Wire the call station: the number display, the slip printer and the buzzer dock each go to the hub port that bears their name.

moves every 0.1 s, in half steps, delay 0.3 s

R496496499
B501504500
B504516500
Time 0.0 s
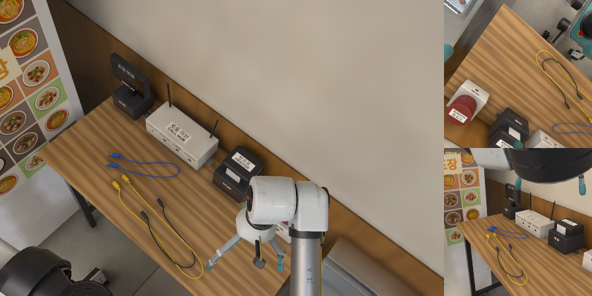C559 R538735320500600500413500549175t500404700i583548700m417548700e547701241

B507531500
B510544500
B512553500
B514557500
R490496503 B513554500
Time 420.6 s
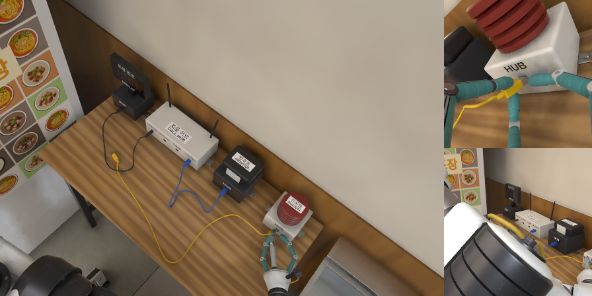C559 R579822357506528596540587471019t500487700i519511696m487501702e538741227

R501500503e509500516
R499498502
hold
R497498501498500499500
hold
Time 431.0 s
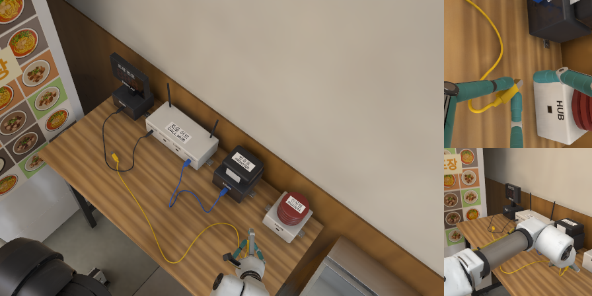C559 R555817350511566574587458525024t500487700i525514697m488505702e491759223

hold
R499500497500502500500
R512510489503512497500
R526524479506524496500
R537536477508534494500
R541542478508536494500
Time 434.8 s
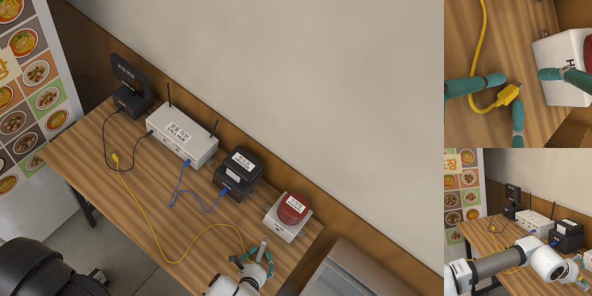C559 R568829348534561572588453498043t500475700i530517700m479512700e475771235

Ri496498500
R498494499i496498500
R494488494502502501500
R491482489503504503500
R487476483506508506500
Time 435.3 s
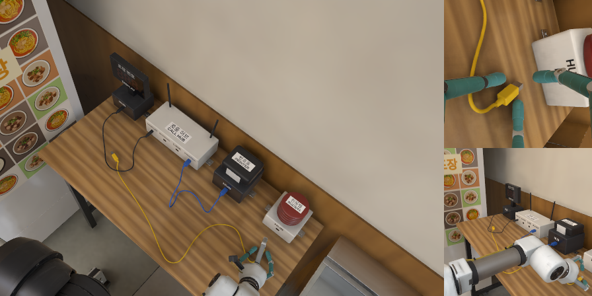C559 R568829348534561572588453498038t500475700i524514700m479512700e475771235

R486474480509512511500
R489480484509512510500
hold
hold
hold
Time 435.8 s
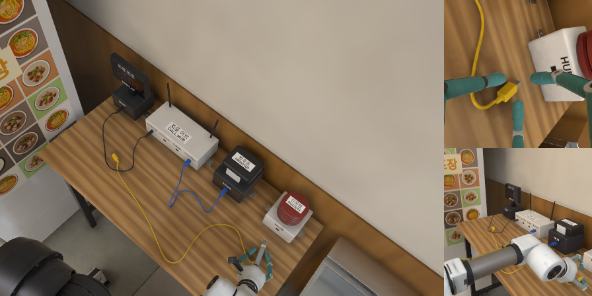C559 R567825345535560572590456493036t500475700i521512700m479512700e472771234

hold
R500510500500502500500t500503499i497498499m503498499
R500522500t500510497i489493496m512493496
R501528503499502502500t500503499i497498499m503498499
R501526503500502500500t500508498i490494497m510494497
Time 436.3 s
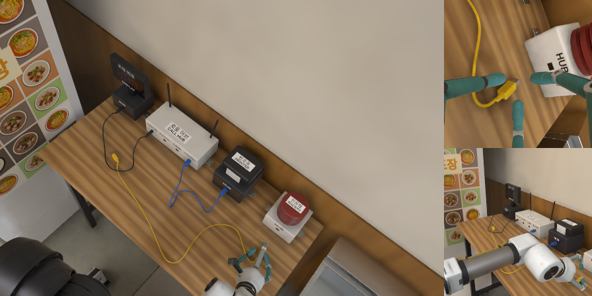C559 R566824344536559573591459489036t500475700i521512700m479512700e469771233

Rt500496502i505503502m494503502
R497508503i505503502
R497502501t500494502
Rt500498500
Rt500499500
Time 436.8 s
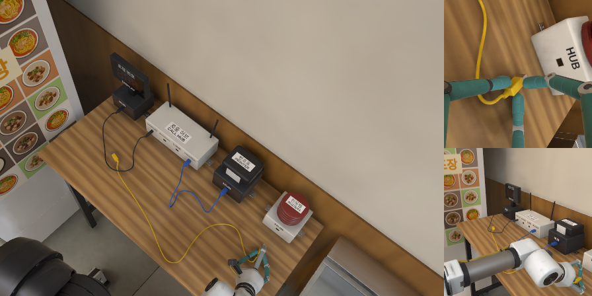C559 R567829344536559572590459488026t500480699i517509699m483509699e469772235

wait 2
Rt500501500i498499500m502499500
R497498501t500504500i496498500m504498500
hold
R499496502t500503499i496498499m504498499
Rt500511497i485491495m515492495
Rt500500501i500500501m501500501
Rt500503499i496497499m504497499
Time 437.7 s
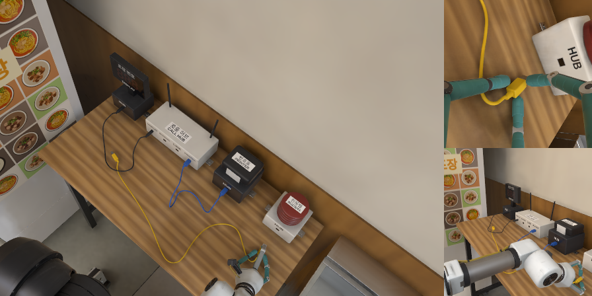C559 R567830344536559572591459488023t500482699i515509699m484509699e469772235

Rt500510496i491495496m510491495
Rt500509497i490494496m511493495
Rt500506501i511506503m504495501
Rt500505501i512507504m503493501
Ri512508504m502491501
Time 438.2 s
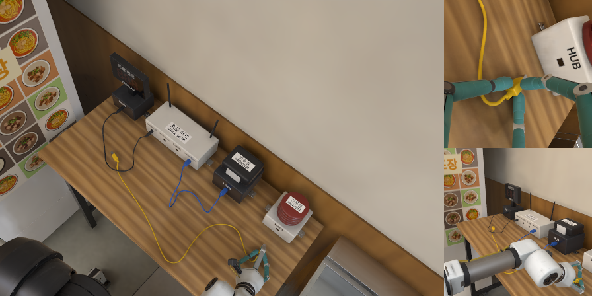C559 R567830344536559572591459487008t500487698i506503697m491507698e469772235

Ri509506501m501489500
Ri504502500m502487499
Ri501500499m505487497
hold
hold
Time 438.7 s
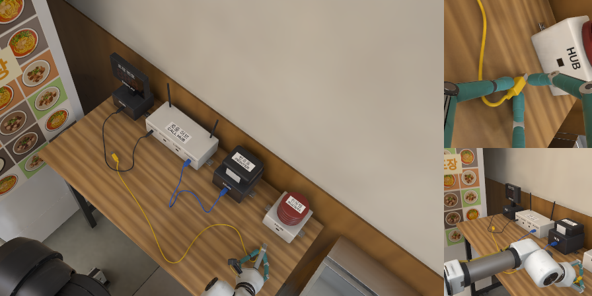C559 R567829344536559572590459487019t500487700i519511700m489506701e469772235

hold
hold
R498494499
R496488499
R496478499
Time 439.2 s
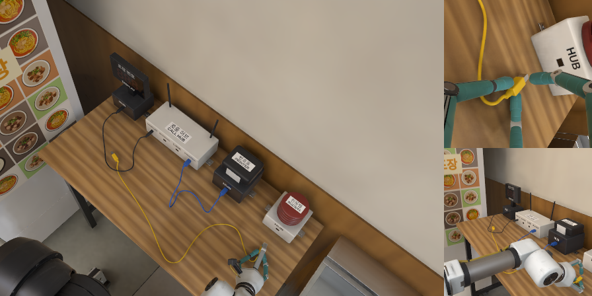C559 R567829344536559572590459487020t500487700i520512700m487504702e469772235

R496468499
R498458499
R498454499
R498458499
R498466499
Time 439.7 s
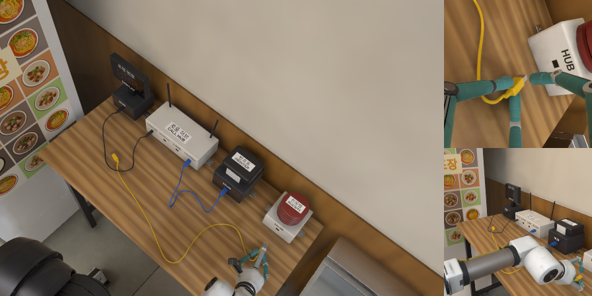C559 R567826344536559572591459488021t500487700i520512700m486503702e469772235

R498478499
R498488499
hold
hold
hold
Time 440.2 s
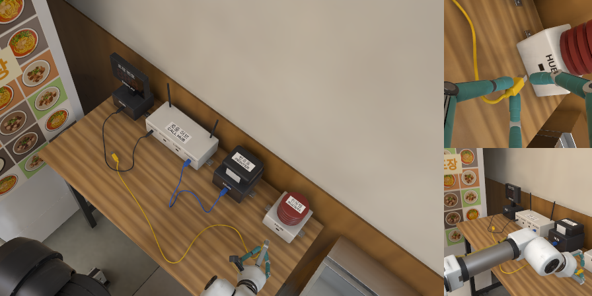C559 R567819344536559572590459488021t500487700i520512700m486503702e469772234

R501496503508506513500
R508494503514512526500
R511494504520516534500
R511494504521518537500
R511494506523518539500
R511494506523518539500
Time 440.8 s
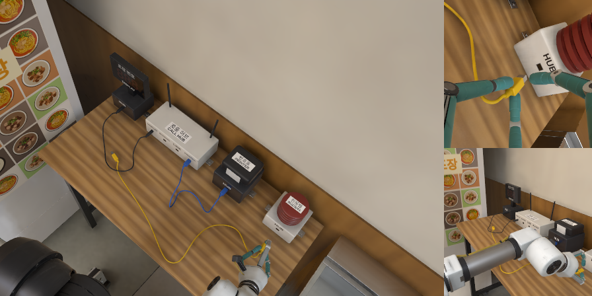C559 R567819344534558574593468482021t500487700i520512700m486503702e470772234

R509494505523518539500
R509494503523518539500
R509494505523518539500
R509496505523518539500
R508498507523518537500
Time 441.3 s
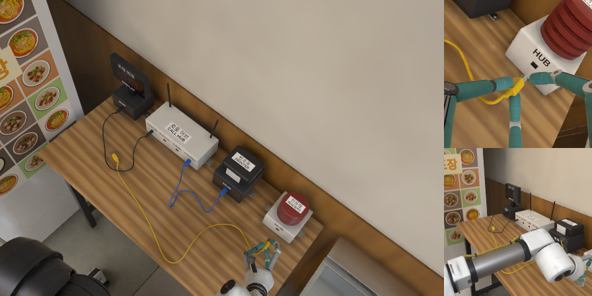C559 R570818346528554579594502466021t500487700i520512700m486503702e473773237

R508498509523518537500
R508500509523518537500
R505502510523516539500
R506504508523518539500
R504502508523518539500
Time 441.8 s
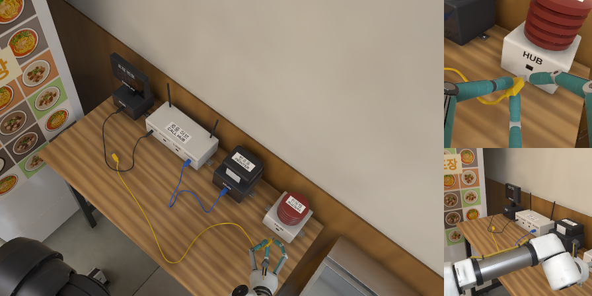C559 R572817348525547585584533457021t500487700i520512700m486503702e473774241

R504504506523518539500
R504504506521518537500
R506508508520516534500
R506510513518514529500
hold
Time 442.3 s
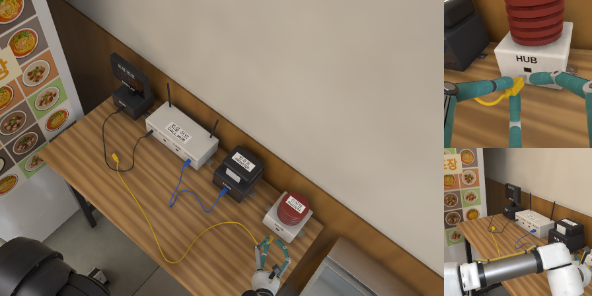C559 R573818349523541588567559455021t500487700i520512700m486503702e473775245

R502502507505504510500
hold
R498498499
hold
hold
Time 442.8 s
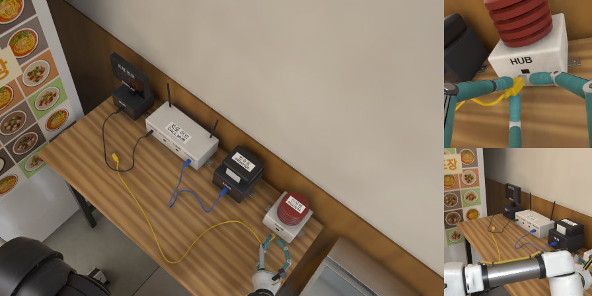C559 R574820351524536590553573457021t500487700i520512700m486503702e473777249

R504500508504500495500
R510502514507498492500
R509504516
R506504513504498495500
hold
hold
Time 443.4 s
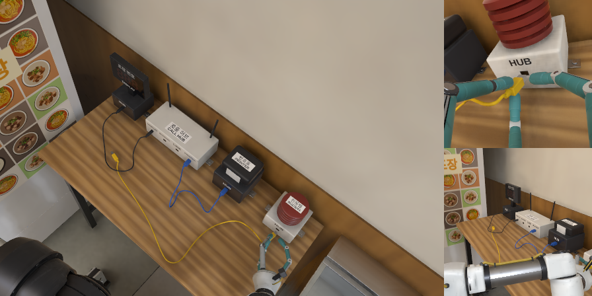C559 R576820353524533591555573459021t500487700i520512700m486503702e474777250

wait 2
R497498501
R499500504
hold
R499500504
R499498504
R499498504
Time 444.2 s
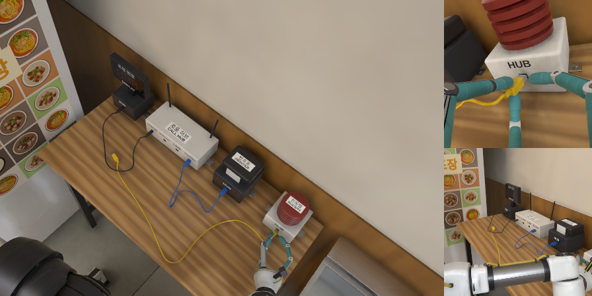C559 R576821354524532592556572460021t500487700i520512700m486503702e475777252

R501498504500496500500
R505500504500492500500
R505500504500488500500
R506502502500486500500
R506502502500488500500
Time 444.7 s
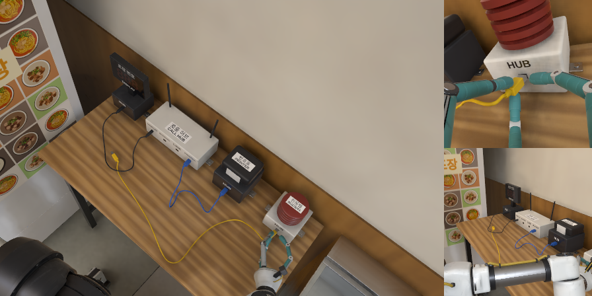C559 R577822355523532592556572460021t500487700i520512700m486503702e477777253

R507504504500490500500
R506502506500492500500
R506502506
hold
hold
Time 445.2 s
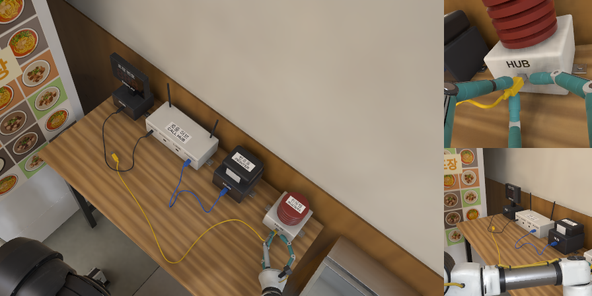C559 R578823356515532594559573466021t500486700i520512700m486502702e484775254

hold
Ri493496500m509505497
Rm510506497
Rm511505497
Rm513500496
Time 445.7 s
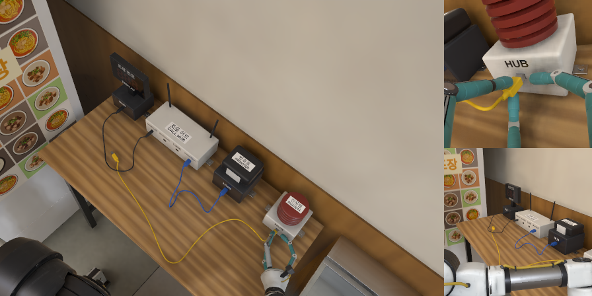C559 R578823356514532594560573467022t500486700i520512700m485502702e485775254

Rm513494495
Rm510489495
R497498501
Rt500503500m493492501
Rt500504500m492493501
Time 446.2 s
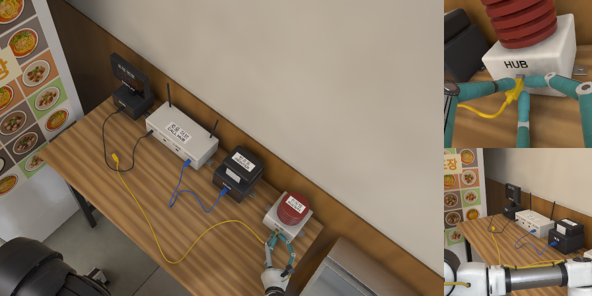C559 R579823356514532594560573466012t500490699i513508699m497511699e485775254

Rt500505500m492493501
Rm496491500
Rt500504500m501491499
Rm507492497
hold
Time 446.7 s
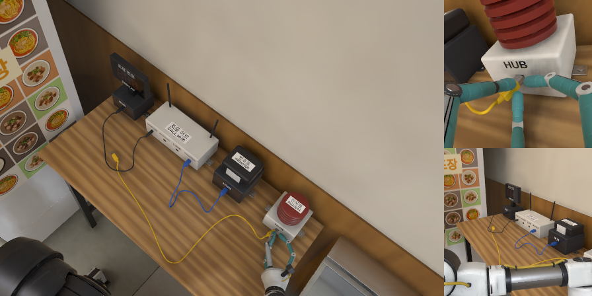C559 R579823357514532594560573466012t500491700i513508699m489505700e485775255

Rm509503497
Rm513504496
R496498499m515503496
Rm507500498
Rm497498501
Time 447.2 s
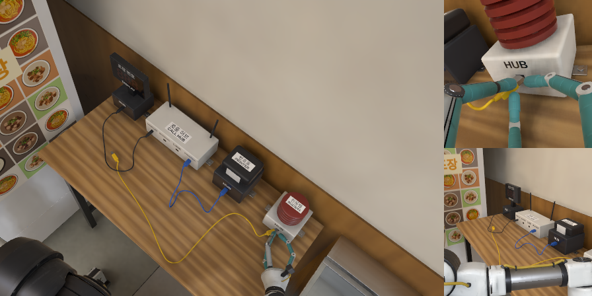C559 R579823356514532594560573466012t500492701i513508699m487504701e485775255

Rm493498502
hold
Rt500501500
Rm498499500
R498498499
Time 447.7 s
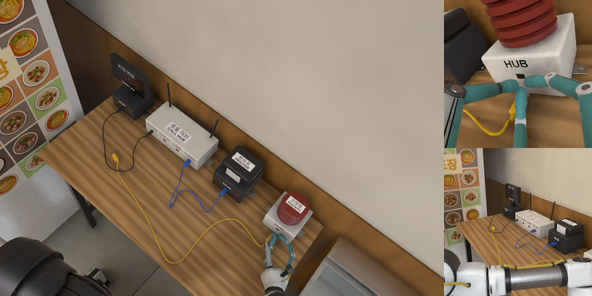C559 R578823356514532594560573466005t500495700i513508699m496505699e485775254

R500500500
R503502499
hold
R502500501
R501498503
R501496503
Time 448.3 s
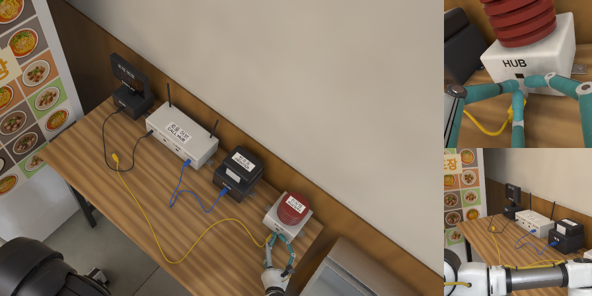C559 R579824356514532594560573466007t500495700i513508699m492505699e486775255

R501496503
hold
R499498502
hold
hold
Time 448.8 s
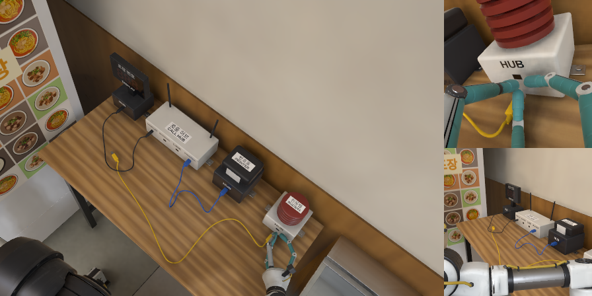C559 R580824357514532594560573466007t500495700i513508699m492505699e487775256

hold
R492484491497498495500
R486474485495494490500
R487472483493490478500
R487476487488486473500
R493486496491488476500
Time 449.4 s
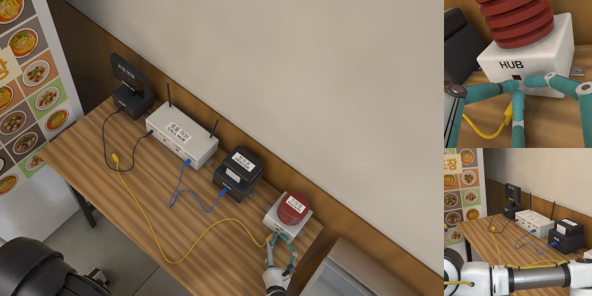C559 R580823357514533594561572466007t500495700i513508699m492505699e486775254

hold
hold
hold
R496496499
hold
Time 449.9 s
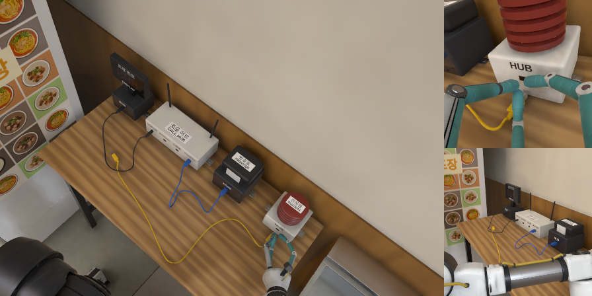C559 R578821355512536592573560467007t500495700i513508699m492505699e486774251

R497496497496498492500t500492499i498499500m496502500
R495494496492492480500t500486499i503502500m491505500
R493490496487486470500t500482499i508505500m487507500
R491488497485484463500
R489490494484482461500m495503500
R489492494484482461500
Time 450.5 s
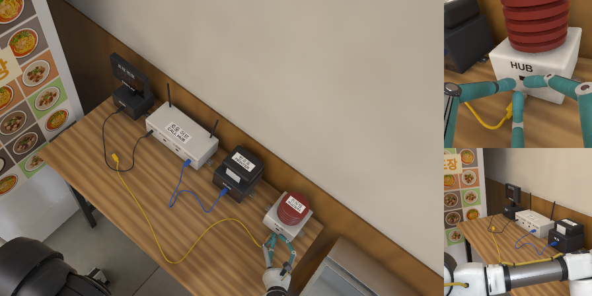C559 R578820354512537592576557467014t500487699i513508699m488507699e486774250

R489492494484482461500
R489494494484482461500
R487494494484482461500
R487494494484480461500
R487496496484480461500
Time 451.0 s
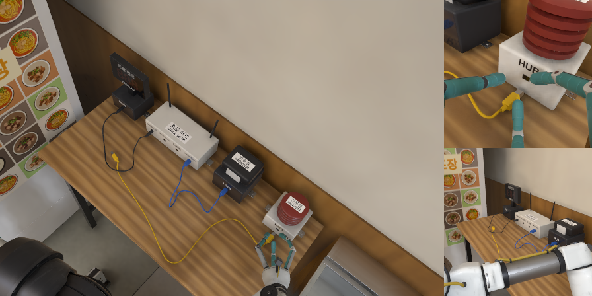C559 R576820353512545588592528473036t500475699i521512700m479512699e486772245

R489496494484482461500
R489496496484482461500
R487496496484482461500e496496486
R487496496484482461500e496496486
R484496497486482461500e494496485
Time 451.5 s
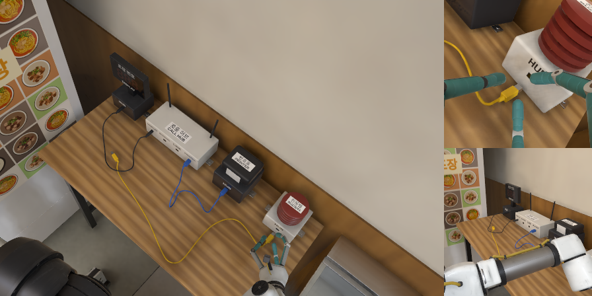C559 R575820352513552585599501484036t500475699i521512700m479512699e486771242

R485496495486482461500e496496482
R483496494486482461500
R485498495487484468500
R489496496492490480500
hold
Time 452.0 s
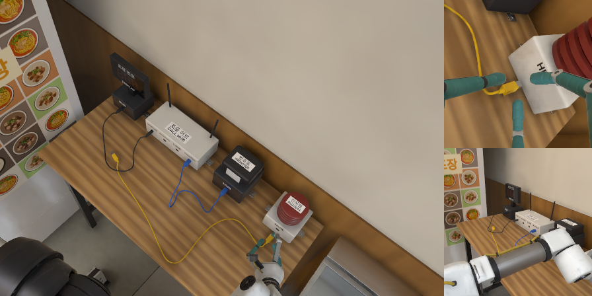C559 R573820351518557580596472498036t500475699i521512700m479512699e485770239

R496498499
hold
hold
R499502508500516500500t500499500i500499500
R501506517500530500500t500504499i493496498m507496498
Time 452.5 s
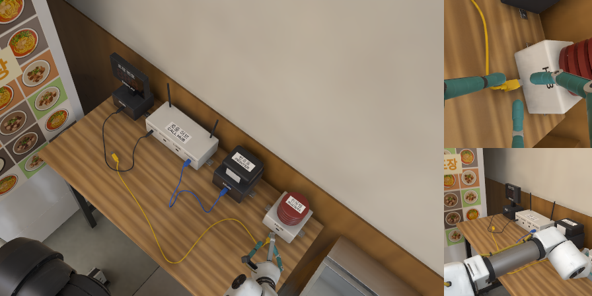C559 R571820350520559578591459507036t500475699i521512700m479512699e484770236

R498510525500542500500t500501500i498499500m502499500
R500512525500546500500t500501500i497499500m502499500
R501516523500548500500t500508498i490494497m510494497
R502520520500548500500t500499500i500499500m500500501
R500524519499540497500t500505499i494496498m507496498
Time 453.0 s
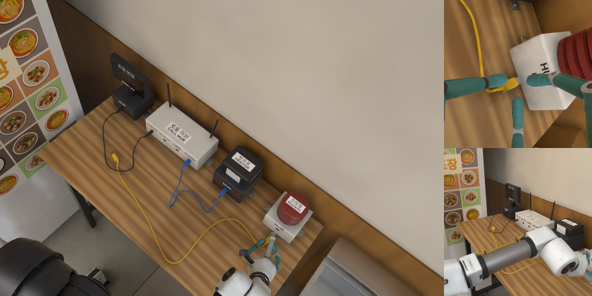C559 R573822353535559573591460489030t500477699i518510699m482510699e472776246

R501526517499530497500t500497502i507504502m494504502
R502528513499518497500
R504524508500510500500
R501518503
hold
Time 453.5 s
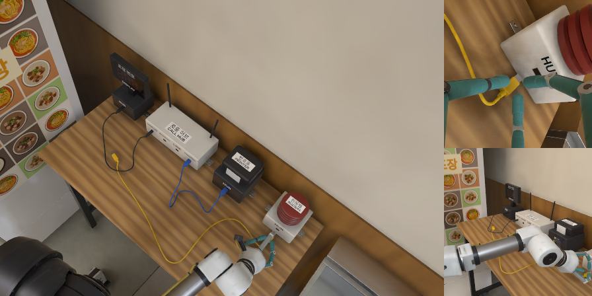C559 R575827355552559562585459467023t500480699i515508698m486508698e458781264

Rm499500500
hold
hold
R498498499t500504500i496498500m504498500
hold
Rt500501500i499500500m501500500
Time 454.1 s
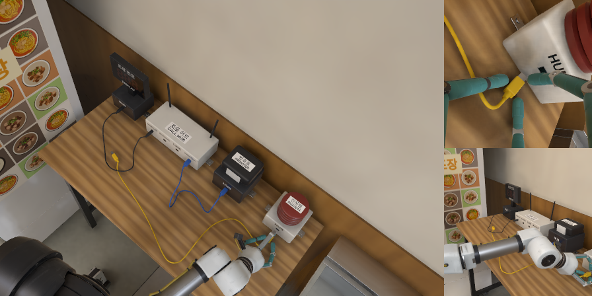C559 R575830356553559561585460465029t500479699i518510699m482510699e456781269

Rt500508498i491495497m509495497
Rt500515495i482490493m518490493
Rt500518494i478487491m522487491
Rt500509497i493496498m511491496
Rt500503500i502501502m503494499
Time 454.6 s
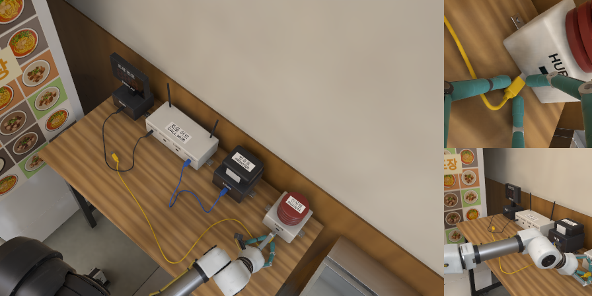C559 R575830356553559561585460465014t500486698i511506698m488508698e456781269

Rt500505501i507504501m502493501
Ri504503499m501490501
Ri504503499m500489501
Rt500505499i506504500m501489500
Ri508504501m504489498
